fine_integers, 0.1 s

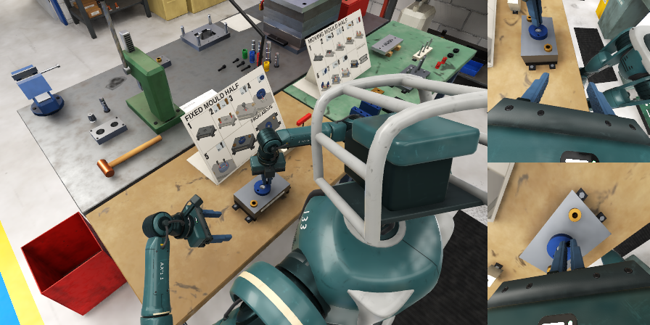R 405 -139 87, 0 -1 -100, -57 -82 0, 8. L 356 105 140, -25 -73 -64, -94 33 0, 73. Base. Camera -10 322 948, 48 -41 -77, -68 -73 -3
40500,-13895,8709,29952,-9330,43,809,35622,10485,14026,13609,-19112,6409,7341,0,0,0

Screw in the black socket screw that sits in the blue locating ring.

40713,-14125,8612,26931,-16055,159,604,35672,10468,13954,13613,-19107,6398,7341,-10,13,0
